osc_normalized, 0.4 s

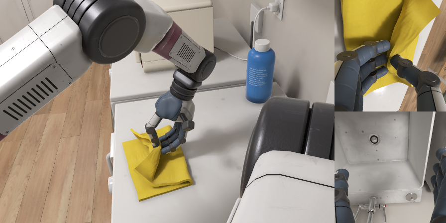R 507 22 547, 0 0 -100, 0 100 0, 126, tips 0 -75 145, 23 74 147, 0 74 147, -23 74 147. L 429 560 352, -44 -6 -90, -89 -11 44, 3, tips 0 9 145, 23 -10 146, 0 -12 147, -23 -10 146. Camera 430 -73 901, 3 81 -58, 99 -11 -9

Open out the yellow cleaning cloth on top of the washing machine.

[0.000, 0.000, 0.000, 0.000, 0.000, 0.000, -1.00, 0.000, 0.000, 0.000, 0.000, 0.000, 0.000, 0.000, 0.000, 0.000, 0.000, 0.000, 0.000, 0.307, 0.059, 0.016, -0.025, 0.244, 0.034, 0.98, 0.000, 0.007, 0.004, 0.000, 0.000, 0.000, 0.000, 0.000, 0.000, 0.000, 0.000, 0.000]
